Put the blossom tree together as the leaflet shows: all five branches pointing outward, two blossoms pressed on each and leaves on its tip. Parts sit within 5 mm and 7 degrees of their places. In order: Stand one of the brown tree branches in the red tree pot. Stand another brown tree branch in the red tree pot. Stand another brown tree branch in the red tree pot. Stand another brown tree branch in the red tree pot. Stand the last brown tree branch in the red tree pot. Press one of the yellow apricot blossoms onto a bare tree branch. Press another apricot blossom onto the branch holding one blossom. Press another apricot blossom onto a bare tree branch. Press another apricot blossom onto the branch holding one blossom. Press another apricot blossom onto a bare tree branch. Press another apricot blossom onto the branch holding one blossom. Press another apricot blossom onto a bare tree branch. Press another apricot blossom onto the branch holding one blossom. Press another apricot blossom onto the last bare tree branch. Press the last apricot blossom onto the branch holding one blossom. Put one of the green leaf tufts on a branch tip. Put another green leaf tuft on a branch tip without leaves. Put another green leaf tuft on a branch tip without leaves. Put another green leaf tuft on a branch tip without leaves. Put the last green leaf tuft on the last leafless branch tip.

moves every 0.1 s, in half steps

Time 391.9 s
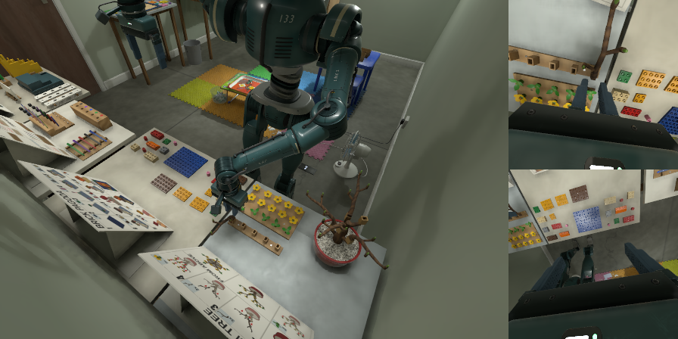C549 R416584436500600500417500556110e417515510 L481674352500600500417500555020e547589369

hold
L500508500
L500524502
L498538502
L498546500
L500544500
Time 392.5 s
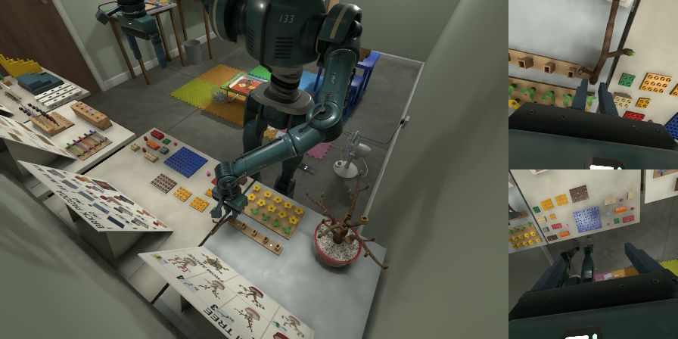C549 R416584436500600500417500556110e417515510 L481681352500600500417501555020e545593371

L500534500
L500522500
hold
hold
hold
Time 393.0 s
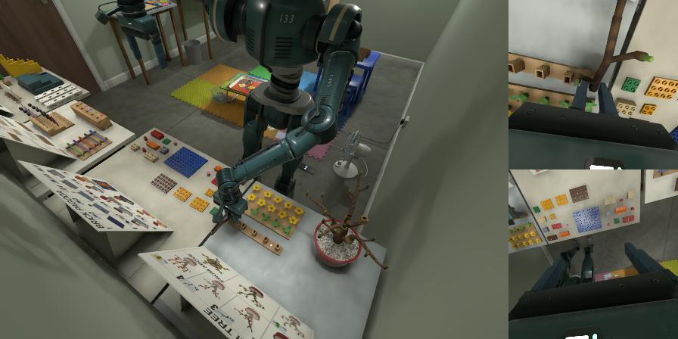C549 R416584436500600500417500556110e417515510 L481686352500600500417500555020e544596373

L500500500500500500486
hold
L500500500
hold
L500490500
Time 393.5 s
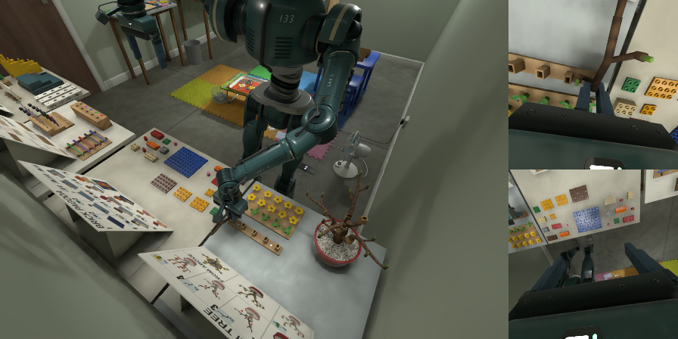C549 R416584436500600500417500556110e417515510 L481686352500600500417501555011e544596373

L500474500
L502450500
L504426498502496500500
L518410495502486500500e538442473
L541400489500472500500e564438471
